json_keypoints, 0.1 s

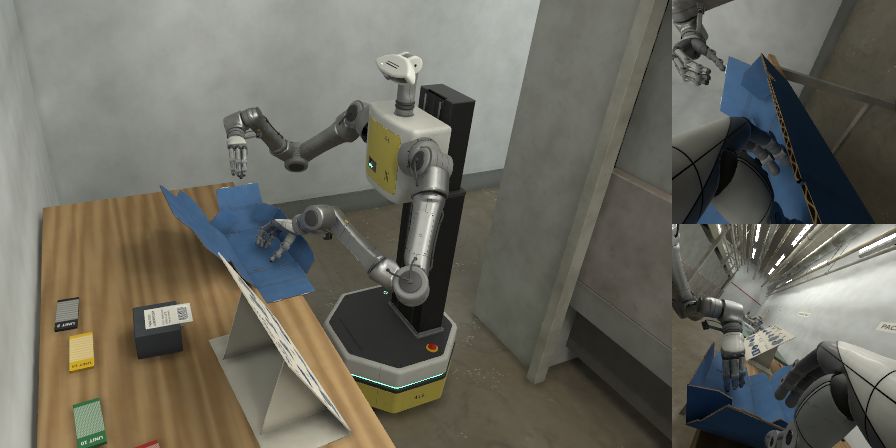R 562 -212 161, 15 54 -83, 22 80 56, 34, tips 14 26 134, 24 76 135, 6 76 135, -11 77 131. L 564 97 22, 60 -1 -80, -9 99 -9, 59, tips 12 -14 134, 27 -90 136, 7 -89 135, -11 -90 132. Base. Camera 1030 1543 1009, -38 -78 -50, -91 41 5
{"right": {"points": [544.7, -277.0, 260.2, 556.5, -234.2, 145.4, 568.4, -190.7, 175.7], "thumb": [14.5, 25.7, 134.3], "index": [24.4, 75.9, 135.3], "middle": [6.4, 76.4, 135.4], "ring": [-11.5, 76.8, 131.2]}, "left": {"points": [491.9, 98.3, 117.5, 560.8, 136.0, 18.5, 567.9, 57.3, 25.3], "thumb": [12.5, -13.6, 134.4], "index": [27.0, -89.6, 136.0], "middle": [6.5, -88.8, 135.2], "ring": [-11.2, -89.6, 131.6]}, "base": [0.0, 0.0, 0.000]}

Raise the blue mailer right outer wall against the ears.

{"right": {"points": [550.4, -260.2, 267.9, 558.2, -230.5, 146.4, 572.8, -170.6, 183.3], "thumb": [12.5, 15.7, 134.3], "index": [24.4, 86.0, 135.3], "middle": [6.4, 86.4, 135.4], "ring": [-11.5, 86.8, 131.2]}, "left": {"points": [501.7, 96.8, 151.6, 559.5, 140.5, 48.0, 571.2, 62.0, 51.9], "thumb": [12.5, -12.6, 134.4], "index": [27.8, -88.5, 136.2], "middle": [6.3, -89.1, 135.9], "ring": [-11.2, -89.4, 131.5]}, "base": [0.2, 0.0, 0.000]}
